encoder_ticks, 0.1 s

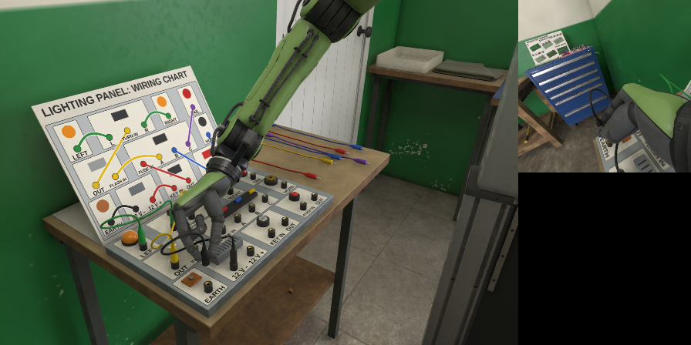R joints -34 46 66 27 109, 291 -476 916, 51 56 -65, 73 -69 -3, 1, tips 15 36 124, 16 58 125, 7 45 62, -10 43 56. Torso joints 922. Camera 693 -148 1332, -77 -44 -47, -50 87 1
1657,2577,2794,2359,3290,1,15,36,124,16,58,125,7,45,62,-10,43,56,922

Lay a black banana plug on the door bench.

1680,2553,2757,2387,3280,0,17,47,120,18,46,121,7,45,62,-10,43,55,922
